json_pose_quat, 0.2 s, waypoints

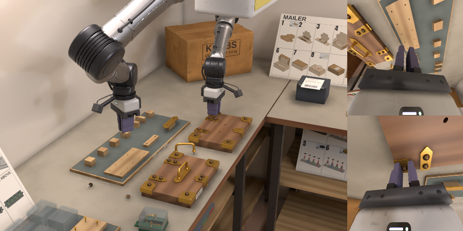R 140 -144 845, 1 0 -100, -6 100 0, 16. L 247 295 948, 0 0 -100, 87 -50 0, 9. Base. Camera -539 1464 1648, 42 -80 -43, -89 -46 -1
{"right": {"position": [0.140, -0.144, 0.845], "rotation": [0.003, -0.029, 1.000, -0.001], "gripper": 0.016}, "left": {"position": [0.247, 0.295, 0.948], "rotation": [0.001, 0.866, 0.499, 0.002], "gripper": 0.009}, "base": [0.000, 0.000, 0.000]}

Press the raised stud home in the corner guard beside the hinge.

{"right": {"position": [0.140, -0.144, 0.847], "rotation": [-0.002, -0.026, 1.000, 0.004]}, "left": {"rotation": [0.005, 0.867, 0.498, 0.006], "gripper": 0.010}, "base": [0.000, 0.000, -0.001]}
